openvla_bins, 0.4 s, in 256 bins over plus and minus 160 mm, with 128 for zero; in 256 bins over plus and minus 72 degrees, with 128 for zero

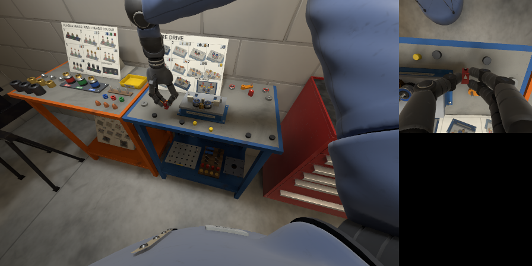R -165 -152 701, 0 64 77, -97 -20 16, 11, tips 0 -18 176, 15 16 178, -15 15 178. Base. Camera 536, 0 -63 -77

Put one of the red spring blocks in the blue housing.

170 100 115 126 130 126 0 128 128 128 128 128 128 128 128 128 128 128 128
